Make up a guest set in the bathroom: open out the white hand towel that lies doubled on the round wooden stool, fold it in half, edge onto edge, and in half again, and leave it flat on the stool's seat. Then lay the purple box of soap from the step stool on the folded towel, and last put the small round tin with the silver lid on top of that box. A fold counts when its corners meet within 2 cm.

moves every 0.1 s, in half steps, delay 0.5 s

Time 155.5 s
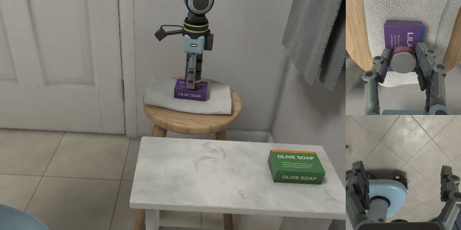C534 R435570190499600501427500432104e382501247 L516611454500600500514500599038e462498439

hold
L500502500500500500524
hold
hold
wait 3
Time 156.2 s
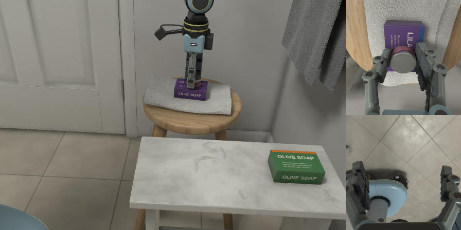C534 R435570190499600501427500432104e382501247 L516611454500600500514500599038e462498440

L500498502
L500474502
L500448500
L498438496
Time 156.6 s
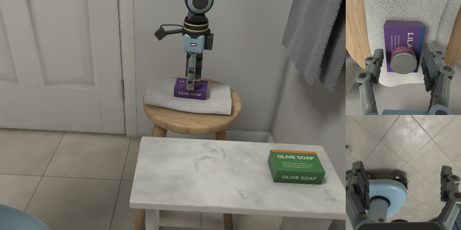C534 R435570190499600501427500432104e382501247 L516611454500600500514500599062e462498440

L499442486498500502528
L503450470
L505458454
L508464441
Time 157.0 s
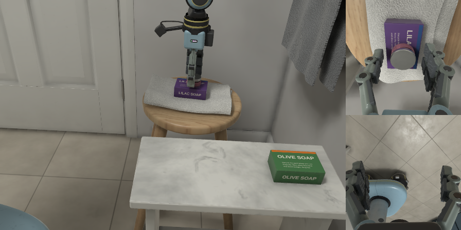C534 R435570190499600501427500432104e382501247 L517607454500600500514499599062e462495442

L509468435
L509470433
L509476437e583432436
L506490458500500502500e556460450
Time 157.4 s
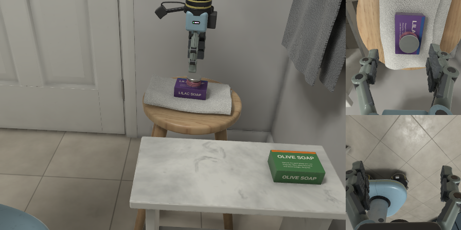C534 R435570190499600501427500432104e382501247 L517594450501600500514500599081e468476449

hold
hold
hold
hold
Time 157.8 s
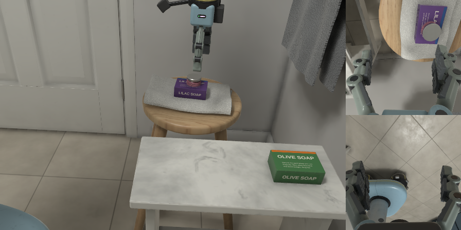C534 R435570190499600501427500432104e382501247 L520587436501600500514500599090e480461444

hold
L500504500
hold
hold
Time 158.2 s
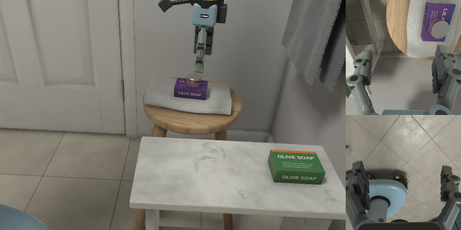C534 R435570190499600501427500432104e382501247 L520586433500600500514500599090e488456437

hold
hold
hold
hold
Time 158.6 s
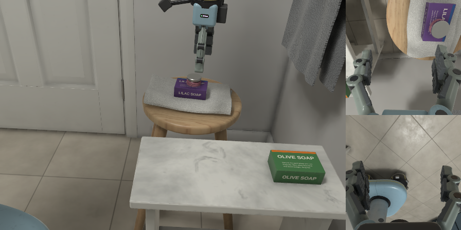C534 R435570190499600501427500432104e382501247 L520586433500600500514500599090e487457437

hold
hold
hold
hold
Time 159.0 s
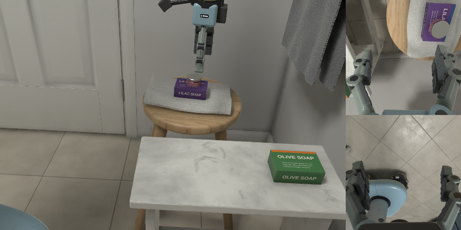C534 R435570190499600501427500432104e382501247 L520586433500600500514500599090e488456437

done
